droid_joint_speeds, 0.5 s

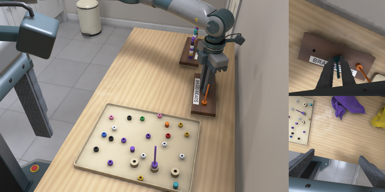R joints 120 57 -89 115 -64 106 -118, 479 -312 369, 0 0 -100, 0 -100 0, 128. L joints 83 31 -90 62 -94 84 -121, 759 291 45, 0 1 -100, 47 -88 -1, 18. Torso joints 755. Base. Camera 669 -450 655, -13 72 -68, 98 18 0

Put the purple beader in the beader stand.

[0.00, 0.00, 0.00, 0.00, 0.00, 0.00, 0.00, 0.00, 0.22, 0.03, 0.02, 0.08, 0.10, 0.21, 0.05, 0.78, 0.002, 0.000, 0.000, 0.000]
